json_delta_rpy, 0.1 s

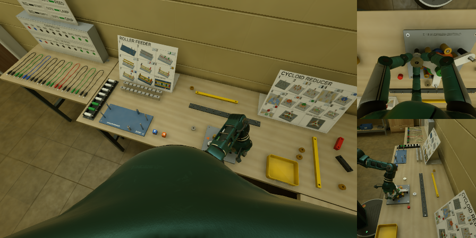R 331 -328 71, 0 0 -100, 80 60 0, 22, tips 0 -19 152, 17 10 152, -17 10 152. Base. Camera 95 -6 902, 48 -4 -88, -8 -100 0

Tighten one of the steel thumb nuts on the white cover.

{"arm": {"position": {"x": 0.0, "y": -0.7, "z": -0.1}, "rotation": {"roll": 0.4, "pitch": 0.2, "yaw": -11.9}, "grip": 0.05}}
